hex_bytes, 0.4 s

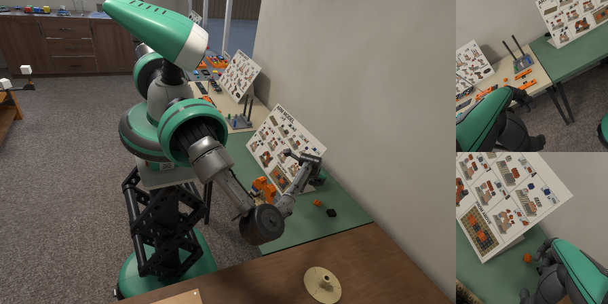R 410 740 776, 1 100 -3, 70 2 71, 34, tips 15 11 116, 16 77 109, 6 43 74, -10 41 66, -22 39 60. L -265 741 1298, 10 98 -14, -91 3 -41, 50, tips 15 -14 124, 24 -79 125, 7 -79 125, -10 -40 66, -21 -39 59. Base. Camera 884, 7 60 79, 99 -11 0

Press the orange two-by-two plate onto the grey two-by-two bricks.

658AD89D17D684E6FEB2080981A7E48097E67F980080D8018007F37FF80C7FA7FF8008008008008008007A1800800800800800800800800800800800800800800800800800800
